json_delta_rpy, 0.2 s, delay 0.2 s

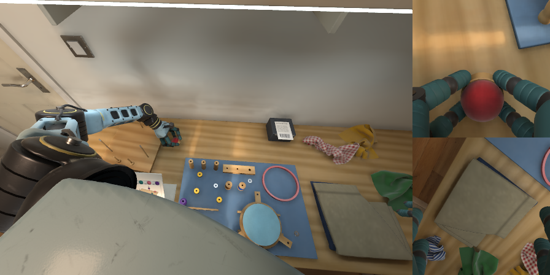R 378 -440 323, 0 0 -100, 50 87 0, 112, tips 19 -66 131, 19 66 131, -19 66 131, -19 -66 131. L 410 377 50, 12 -54 -84, -97 -22 0, 20, tips 19 19 130, 19 -18 130, -19 -20 131, -19 22 131. Base. Head 29 57. Camera 114 33 750, 47 26 -84, 48 -88 0

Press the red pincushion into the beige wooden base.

{"left": {"position": {"x": 0.1, "y": 16.0, "z": 9.0}, "rotation": {"roll": 4.8, "pitch": 1.4, "yaw": 1.5}, "grip": 0.05}}
